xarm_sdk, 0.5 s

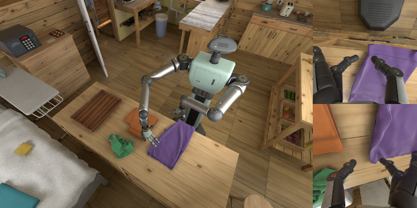R 671 -222 84, 20 23 -95, -2 97 24, 58, tips 0 -31 148, 23 103 128, 0 45 149, -23 103 129. L 297 -100 83, 0 -8 -100, 0 100 -8, 30, tips 0 25 145, 23 -101 130, 0 -23 146, -23 -102 129. Base. Camera 1086 86 1312, -53 -30 -80, -51 86 2
right.set_servo_cartesian([671.3, -222.0, 83.9, 166.1, 11.4, 178.5])
right.set_gripper_position(393)
right.move_thumb(0.0, -30.9, 148.2)
right.move_index(23.0, 103.4, 127.9)
right.move_middle(0.0, 45.1, 149.4)
right.move_ring(-23.0, 102.8, 129.0)
left.set_servo_cartesian([296.8, -99.9, 82.9, -175.3, 0.0, 179.8])
left.set_gripper_position(205)
left.move_thumb(0.0, 24.8, 145.1)
left.move_index(23.0, -101.4, 130.4)
left.move_middle(0.0, -23.3, 146.4)
left.move_ring(-23.0, -102.4, 128.9)
base.move(0.0, 0.0, 0.0)

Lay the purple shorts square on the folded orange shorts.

right.set_servo_cartesian([671.2, -222.1, 83.9, 166.1, 11.4, 178.5])
right.set_gripper_position(850)
right.move_thumb(0.0, -75.9, 144.6)
right.move_index(23.0, 102.7, 128.7)
right.move_middle(0.0, 73.1, 146.4)
right.move_ring(-23.0, 102.6, 128.2)
left.set_servo_cartesian([296.9, -99.9, 82.8, -175.3, 0.1, 179.8])
left.set_gripper_position(202)
left.move_thumb(0.0, 24.3, 145.0)
left.move_index(23.0, -102.2, 129.6)
left.move_middle(0.0, -23.7, 146.4)
left.move_ring(-23.0, -102.7, 128.6)
base.move(0.0, 0.1, 0.0)
